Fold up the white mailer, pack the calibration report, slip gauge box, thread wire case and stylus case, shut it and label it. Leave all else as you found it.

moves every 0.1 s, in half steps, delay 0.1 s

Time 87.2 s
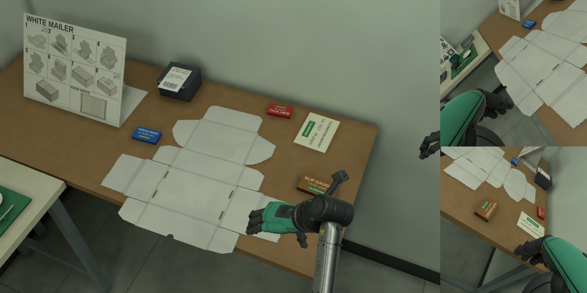C550 R631729423500600500414500552096t515488623i521606624m504606625r487607622l472604602e725707379 L522730377500600500585500447096t515512623i521394624m504394625r487393622l472396602e533713285

hold
R501496498 L500494500
R502486499e503492503 L502484499e505500505
R502474499e507480506 L502470499e509496506
R502462499501500502500e508466508 L505460497501500502500e513484506
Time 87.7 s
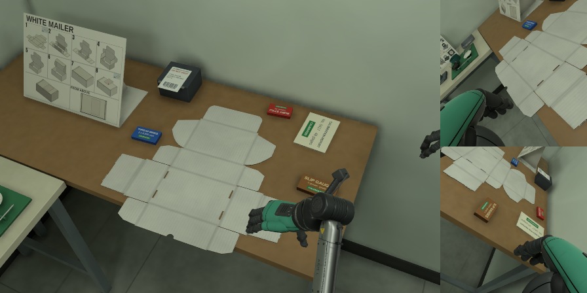C550 R631727423500600500414500552096t515488623i521606624m504606625r487607622l472604602e725707379 L522728377500600500585500447096t515512623i521394624m504394625r487393622l472396602e533713286

R502456499e510458511 L504454499e517476505
R502448499e509452513 L502446499e519466507
R501448498e505450514 L501448498e519464505
R500454500e505452512 L500456500e518464503
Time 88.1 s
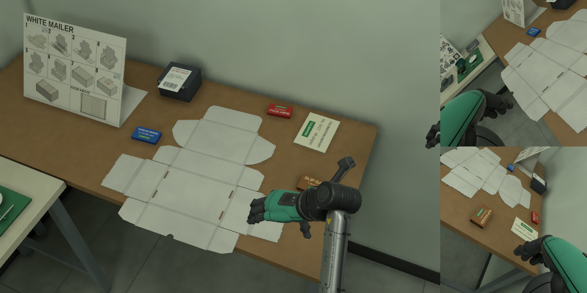C550 R632717422499600500414499552096t515488623i521606624m504606625r487607622l472604602e727699381 L523717377499600500585501447096t515512623i521394624m504394625r487393622l472396602e537707287

R500458500e506452508 L498460501e516464500
R500460500e506454508 L500460500e516464502
R500458500e504456509 L502458501e516464502
R500460500e504456507 L500458500e516464502
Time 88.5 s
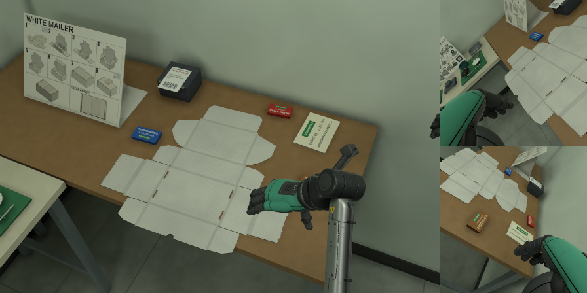C550 R632708422499600500414499552096t515488623i521606624m504606625r487607622l472604602e728688383 L523708377499600500585501448096t515512623i521394624m504394625r487393622l472396602e541699288

R500462500e504456507 L498464499e515466500
R500460500e504454507 L500462500e515464500
R498458499e504454507 L500458500e516462502
R500458500e502454507 L500458500e516462502
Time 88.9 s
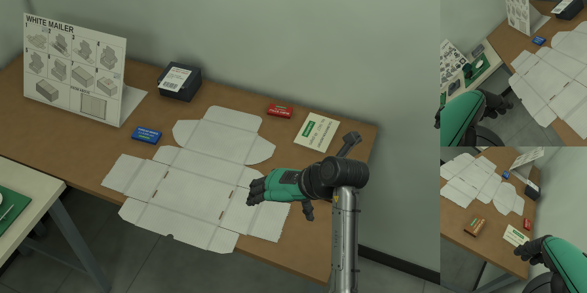C550 R631699422499600500414499552096t515488623i521606624m504606625r487607622l472604602e729679385 L523699377499600500585501447096t515512623i521394624m504394625r487393622l472396602e544691288

R500458500e502454507 L498458499e514462502
R498458499e502454507 L500460500e514462502
R498458499e502454507 L499460502e514462504
R500456500e500454506 L499458502e515462506
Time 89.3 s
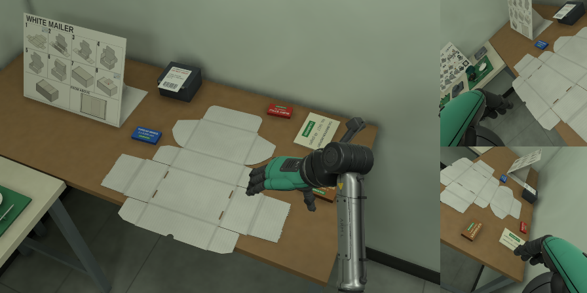C550 R631690422499600500414499552096t515488623i521606624m504606625r487607622l472604602e730669387 L523690377499600500585501448096t515512623i521394624m504394625r487393622l472396602e547683289

R500456500e500454506 L498456499e515462506
R499458502e500452506 L498460499501500498500e513464506
R499462502501500498500e501452504 L500462500e513466506
R498470499e501454502 L500470500e513472506
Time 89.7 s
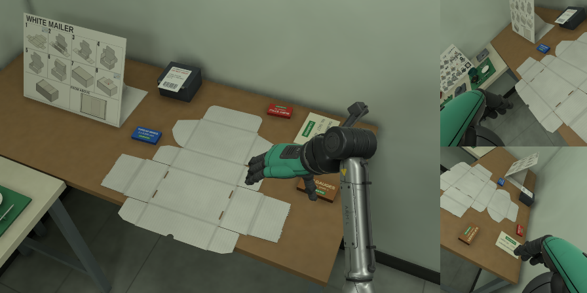C550 R631681423499600500414499552096t515488623i521606624m504606625r487607622l472604602e730659388 L522681377500600500585500448096t515512623i521394624m504394625r487393622l472396602e550675290

R498478499e502464501 L498480501e511484505
Re502480501 Le506498510
R500498500
hold
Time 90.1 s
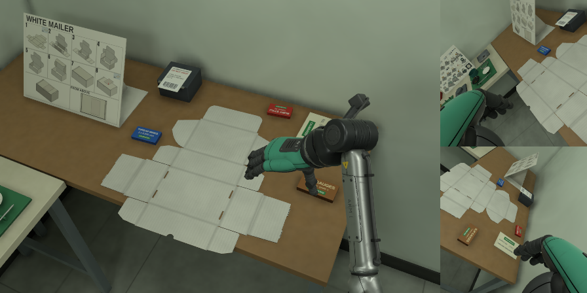C550 R631678423500600500414500552096t515488623i521606624m504606625r487607622l472604602e731652389 L522678377500600500585500448096t515512623i521394624m504394625r487393622l472396602e553671291

hold
hold
hold
B500501499
B502504496
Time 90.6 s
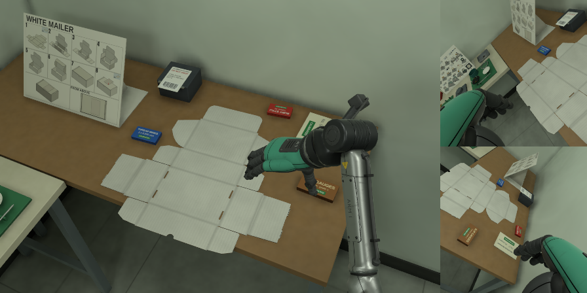C550 R631677423500600500414500552096t515488623i521606624m504606625r487607622l472604602e731652389 L522678377500600500585500448096t515512623i521394624m504394625r487393622l472396602e553672291

B504509492
B506514488
B508518484
B510522480
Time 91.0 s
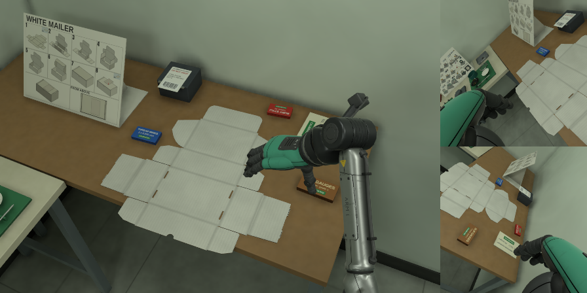C550 R631678421500600500416500554096t515488623i521606624m504606625r487607622l472604602e729652384 L521678378500600500584500446096t515512623i521394624m504394625r487393622l472396602e549672291

B512526476
B514530472
R498498499 B517534468
B518538464
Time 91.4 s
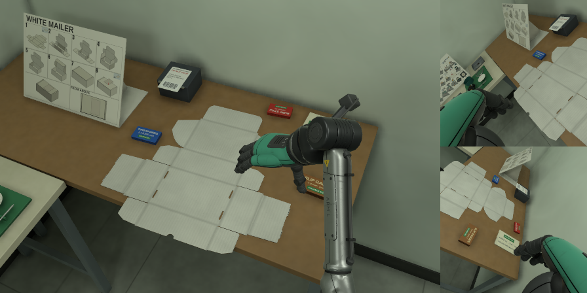C550 R630677415500600500419500559096t515488623i521606624m504606625r487607622l472604602e725652372 L517678380500600500580500440096t515512623i521394624m504394625r487393622l472396602e539672292

B520542461
B522545458
B524548455
B525551452
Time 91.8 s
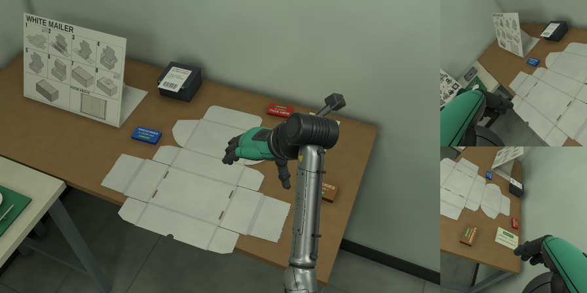C550 R626677407500600500427500568096t515488623i521606624m504606625r487607622l472604602e717652353 L511678384500600500573500431096t515512623i521394624m504394625r487393622l472396602e523672294

B527554449
B528557447
B529559445
B530561443
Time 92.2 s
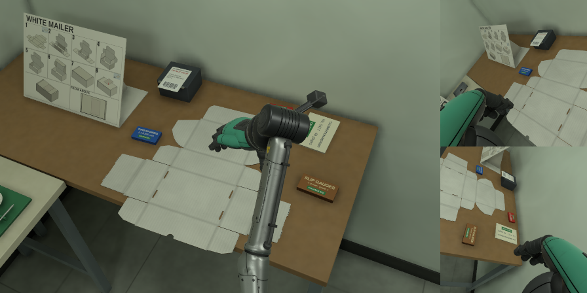C550 R621677396500600500438500578096t515488623i521606624m504606625r487607622l472604602e702652329 L504678391500600500562500421096t515512623i521394624m504394625r487393622l472396602e502672300

B532563441
B533565439
B533566438
B534567437
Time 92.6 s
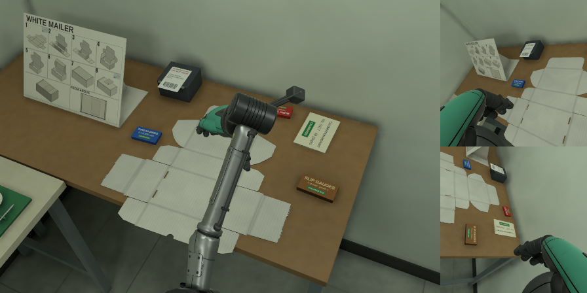C550 R613677384500600500452500588096t515488623i521606624m504606625r487607622l472604602e681652304 L496678400500600500547500412096t515512623i521394624m504394625r487393622l472396602e478672311

B534568437
B535568436
B535568436
B535568436
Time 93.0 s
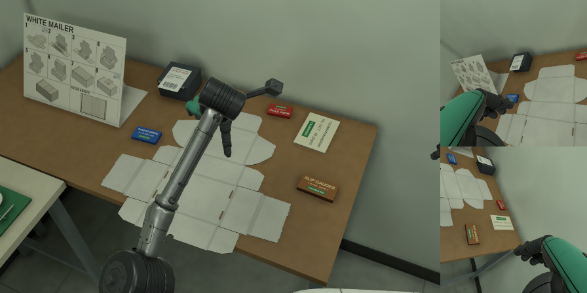C550 R601677373500600500470500595096t515488623i521606624m504606625r487607622l472604602e654652282 L490678411500600500530500404096t515512623i521394624m504394625r487393622l472396602e456672326

B534568436
B534567436
B534566438
B533565439
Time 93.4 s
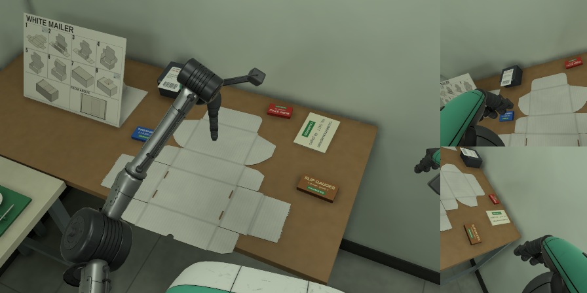C550 R586677364500600500491500600096t515488623i521606624m504606625r487607622l472604602e615652263 L485678425500600500509500400096t515512623i521394624m504394625r487393622l472396602e432672352

B532564440
B531562442
B530559444
R502500501499500502500 B528557446
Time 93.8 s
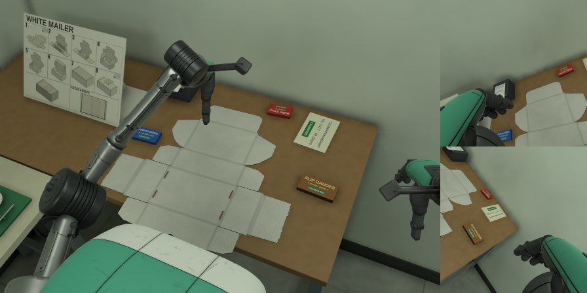C550 R574677360500600500506500600096t515488623i521606624m504606625r487607622l472604602e591652256 L484678435500600500493500400096t515512623i521394624m504394625r487393622l472396602e422672368

B527555448
B526553451
B524550454
B522546457
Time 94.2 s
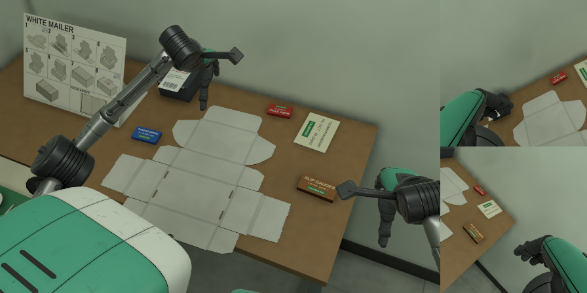C550 R562677357500600500521500598096t515488623i521606624m504606625r487607622l472604602e562652252 L485678445500600500478500403096t515512623i521394624m504394625r487393622l472396602e413672389

B521543460
L505498497499500502500 B519539463
L504500499 B517536467
L502500499 B515532471
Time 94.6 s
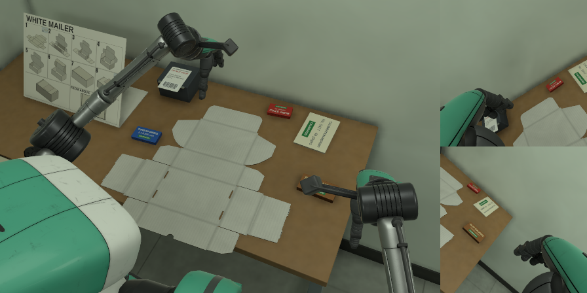C550 R551677356500600500534500594096t515488623i521606624m504606625r487607622l472604602e535652252 L486678454500600500465499406096t515512623i521394624m504394625r487393622l472396602e408671409

B513528474
B511523478
B509519482
B507515486
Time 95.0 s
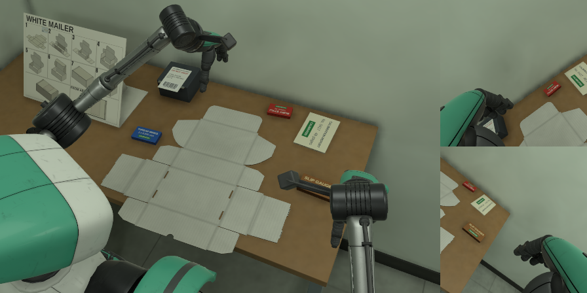C550 R545677357500600500541500591096t515488623i521606624m504606625r487607622l472604602e523652254 L488678459499600500458499409096t515512623i521394624m504394625r487393622l472396602e406671419

B505511490
B503506495
hold
hold
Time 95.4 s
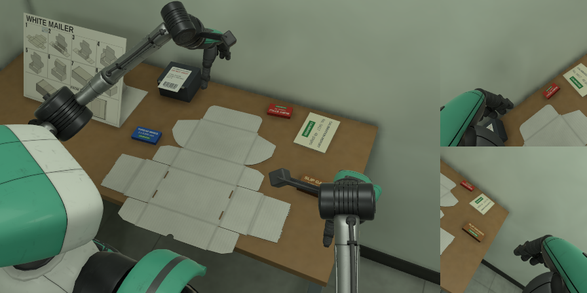C550 R544677357500600500543500590096t515488623i521606624m504606625r487607622l472604602e520652254 L488678461499600500456499410096t515512623i521394624m504394625r487393622l472396602e406671422

hold
hold
hold
hold
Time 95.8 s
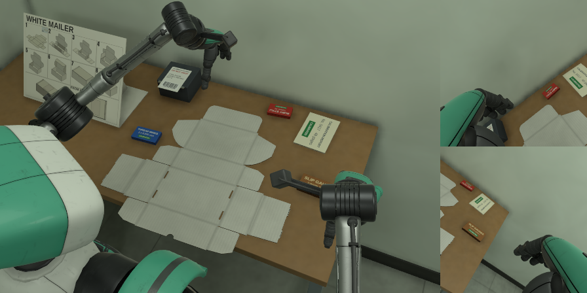C550 R544677357499600500543500590096t515488623i521606624m504606625r487607622l472604602e520652254 L489678460499600500456500410096t515512623i521394624m504394625r487393622l472396602e406671422

Li499500500m500504500
Li498500500m500524497r500516501l500505502
Li496500500m501550480r500544493l502529507
Li495500500m502553456r502561465l506557491
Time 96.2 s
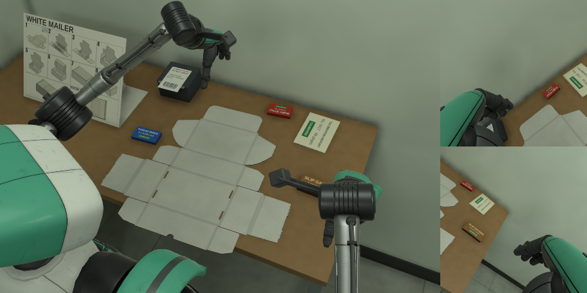C550 R544677357500600500543500590096t515488623i521606624m504606625r487607622l472604602e520652254 L489678461499600500456500410096t515512623i520394624m504403625r488398622l472397603e406671422

Lm502532458r503546448l507557463
Lm501511476r502517459l504530455
Lm500502493r501503483l500506469
Lm500501495r500500497l500500491
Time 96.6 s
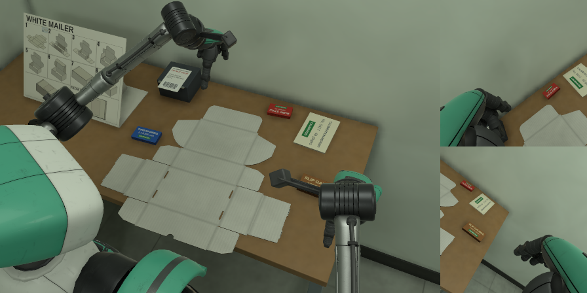C550 R544677357500600500543500590096t515488623i521606624m504606625r487607622l472604602e520652254 L489678461499600500456500410072t515512623i515396624m506455579r490460573l479462572e406671422

Lr500500496l501500496
Ri499500500m500496500
Ri497500500m500476497r500484501l500495502 Lr500500498
Ri496500500m501450480r500456492l502471507 Lr500500499
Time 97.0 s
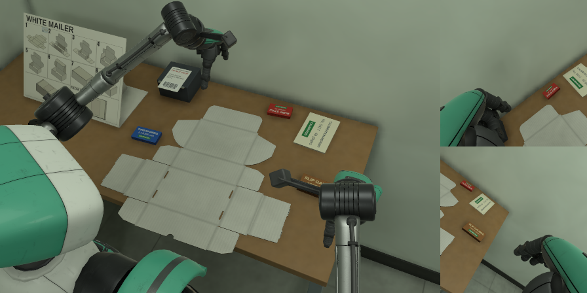C550 R544677357500600500543500590096t515488623i520606624m504603625r487606622l472604602e520652254 L489678461499600500456500410071t515512623i515396624m506456575r490460567l479461560e406671422

Ri495500500m502446456r502439465l506443491
Rm502468458r503455448l507443463
Rm501489476l504470455
Rm500498493l500494469
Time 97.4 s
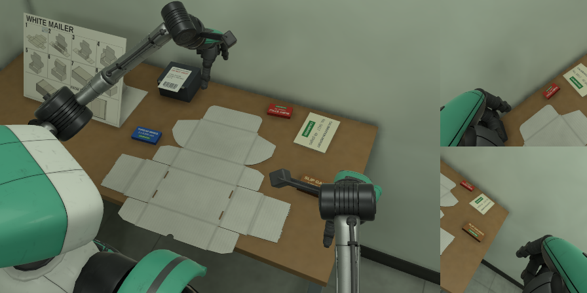C550 R544677357500600500543500590072t515488623i515605624m506545585r489542587l478545592e520652254 L489678461499600500456500410071t515512623i515396624m506456575r490460567l479461560e406671422

Rm500499495l500500491
Rr500500496l501500496
hold
R499500502r500500498
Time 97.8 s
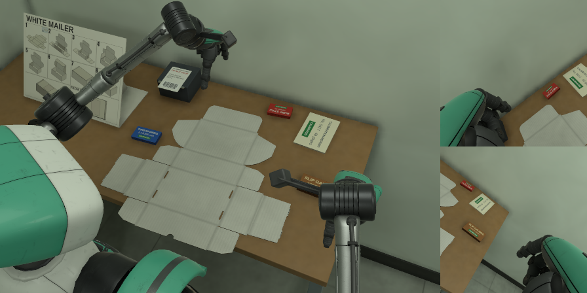C550 R544677357500600500543500590072t515488623i515605624m506544575r490540569l479538562e520652254 L489678461499600500456500410071t515512623i515396624m506456575r490460567l479461560e406671422

R502500507500496500500r500500499
R509500513501490498500
R515502523501484498500
R518504532501480496500
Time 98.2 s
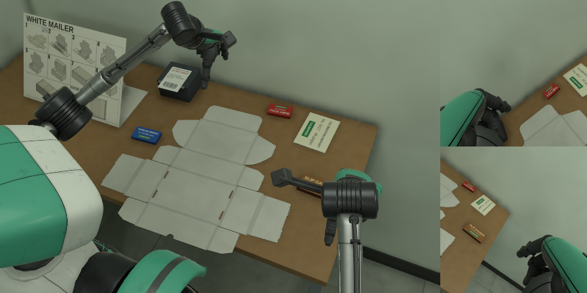C550 R545677358500600500540500592072t515488623i515605624m506543575r490540567l479539560e521653256 L488678461499600500456500410071t515512623i515396624m506456575r490460567l479461560e406671422

R522506541501476496500
R524510550501472496500e546530543
R526516559503468495500e550536555
R528524567504464493500e549540563
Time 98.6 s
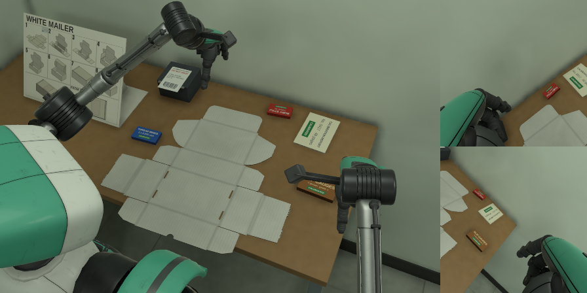C550 R549678367502600501524499597072t515488623i515605624m506543575r490540566l479539560e530657263 L489678461499600500456500410071t515512623i515396624m506456575r490460567l479461560e406671422

R526534575504460493500
R522544582503458495500
R518554590506456493500
R510562596506456493500
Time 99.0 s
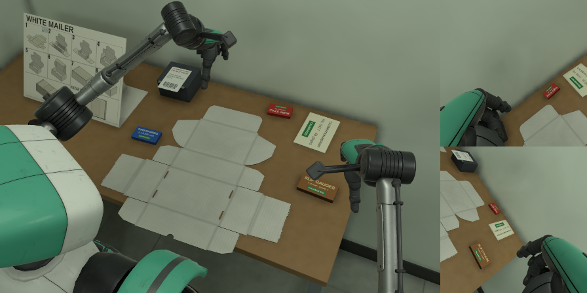C550 R555685382505600505495496600072t515488623i515605624m506543575r490540566l479539560e540666279 L489678461499600500456500410071t515512623i515396624m506456575r490460567l479461560e406671422

R498574599506456493500
R487584602506456493500
R477590602508456494500
R464596598508456494500e491566597
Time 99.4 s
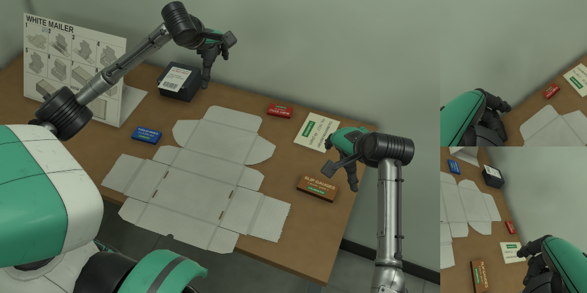C550 R555701404507599510462493592072t515488623i515605624m506543575r490540566l479539560e545679300 L489678461499600500456500410071t515512623i515396624m506456575r490460567l479461560e406671422

R450600594507456496500e481566594
R439600589507458496500e474560590
R431596581509460496500e466556582
R425592571509462496500e461550575
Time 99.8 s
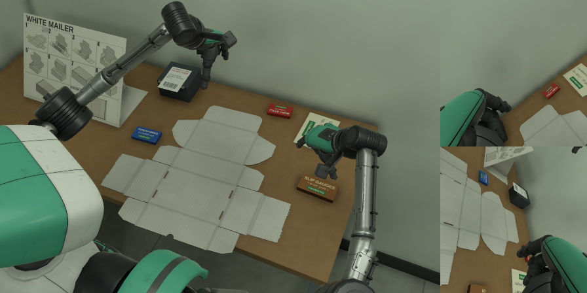C550 R545722424505598517434490575072t515488623i515605624m506543575r490540566l479539560e542692321 L489678461499600500456500410071t515512623i515396624m506456575r490460567l479461560e406672422

R422586560507464498500e457544567
R420578551507468498500e457540559
R425566542507472498500e460534549
R431556533506476500500
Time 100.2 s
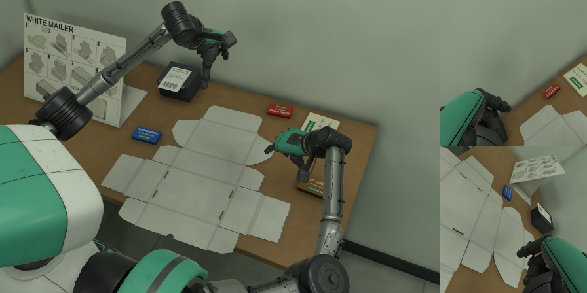C550 R529740438501597523417488554072t515488623i515605624m506543575r490540566l479539560e533702336 L489678461499600500456500410071t515512623i515396624m506456575r490460567l479461560e406671422

R442544524506480500500
R454532517504484499500
R470522511502490499500
R484510506502496501500
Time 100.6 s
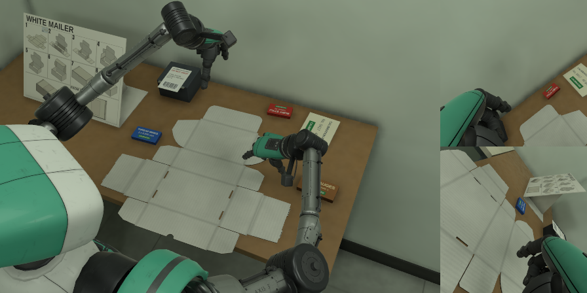C550 R516750444497596527409486540072t515488623i515605624m506543575r490540566l479539560e526706343 L489678461499600500456500410071t515512623i515396624m506456575r490460567l479461560e406671422

hold
hold
hold
hold
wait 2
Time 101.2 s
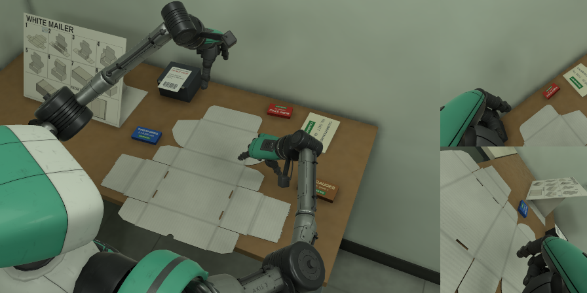C550 R514752445497596528409486538072t515488623i515605624m506543575r490540566l479539560e525707344 L489678461499600500456500410071t515512623i515396624m506456575r490460567l479461560e406671422

R501528498t500503501i500492502 L475536508504520499500t500497501i500503501e449526522
R501558498t500508502i500486502 L451574514509540498500t500492501i500508501e404558534
R496572499498498499500t500511501i500484497 L437594518509548498500t500489501i500512501e394584524
R496564501t500512500i500489493 L437592520509550498500t500488500e400584509
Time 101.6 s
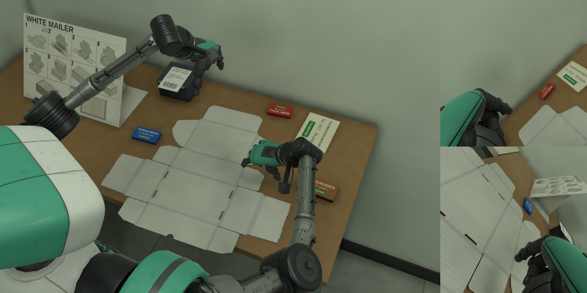C550 R514760445496596527409486538060t515493625i515594626m506543575r490540566l479539560e524709344 L482688462500600504440504420062t515506624i515403626m506456575r490460567l479461560e396677426

R500540500t500509498i500490486 L437592518509550498500t500490497i500505498e401576498
Rt500509492i501490486 L440592515509550498500t500489491i500507490
Rt500512485i500496493 L442590516509550498500t500488483i500511483
Rt501510485i501497496 L440588517509548498500t501491486i501510484
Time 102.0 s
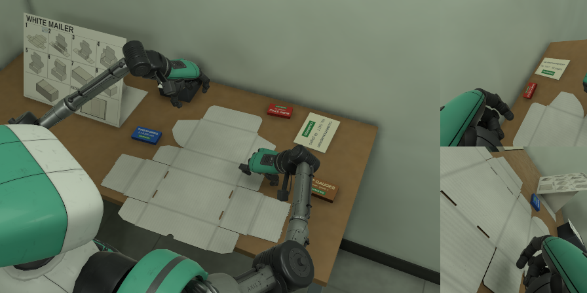C550 R514767445496596527408486537038t516508620i516578610m506543575r490540566l479539560e521710346 L470707467504599511415509447039t516491618i515416620m506456575r490460567l479461560e376693426

Rt500506496 L439590519509548496500t499497498i500501500m500500499r500500499l500500499
Rt500509502i502489495m500500497r500501498l500501498 L439590519509550496500t500489497i501509499m500500497r500500497l500500498
Rt500502497i500500499m500500499r500501500l500500499 L439592519509550498500t500500499i500500499m500500499r500500499l500499500
Rt500505496i501495499m500500499r500500499l500500499 L439590519511548499500t500492496i501509494m500500499r500500499l500500499
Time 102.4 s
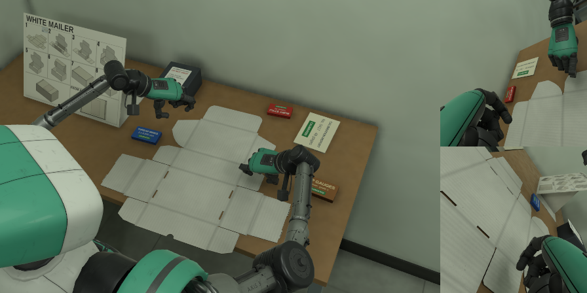C550 R514767445497596527408486537023t516519612i517571606m506544573r490540565l479539559e521710346 L457727470510598515403513482023t516480609i516426611m506456573r490460565l479461559e359702421

Rt500497496i499505502m500500501r500500501l500500501 L441590519511548499500t502483492i503517489m500500497r500500497l500500498
Rt500497498m500500501 L441588519511548497500t500503499i500497499m500500502r500500501l500500501
L443590518511548499500m500500502
L446592517509546498500i498488503
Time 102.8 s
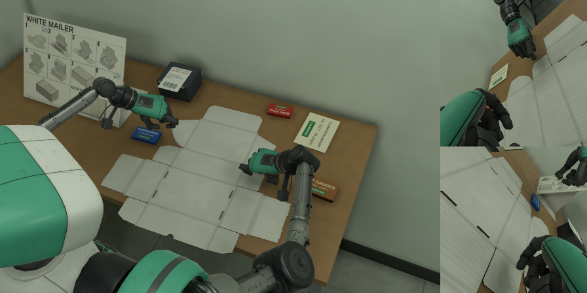C550 R514767445497596527408486537027t516518607i516576608m506543574r490540566l479539559e521710346 L444746474518597517403515517016t516475605i517431606m506457573r490460565l478461559e353707417

L464596511506532500500m500500501
R500500500 L483594508504518499500i500499500
L496562501
L498522499502502501500
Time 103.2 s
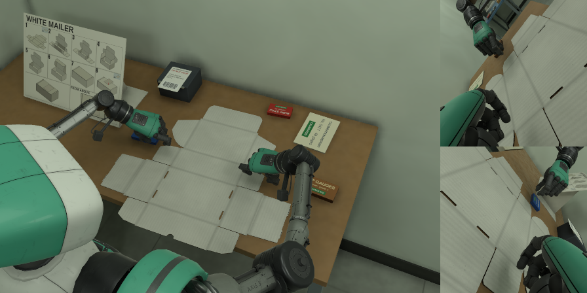C550 R514767445497596527408486537027t516517606i516576608m506543574r490540566l479539560e521710346 L438766476522596516408515537028t516483607i516424608m506457574r490460566l478461560e357712415

hold
hold
hold
hold
L502498501
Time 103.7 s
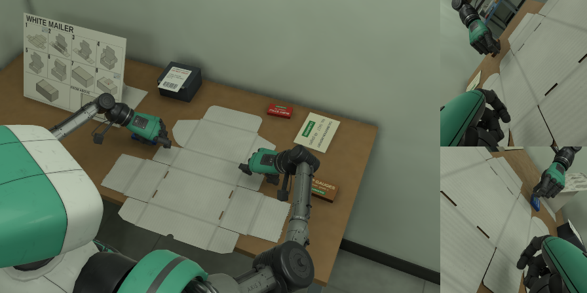C550 R514767445497596527408486537027t516517606i516576608m506543574r490540566l479539560e521710346 L437767476522596517408514538028t516483607i516424608m506457574r490460566l478461560e358712415

L502496501
hold
hold
hold
R493522504 L502524499
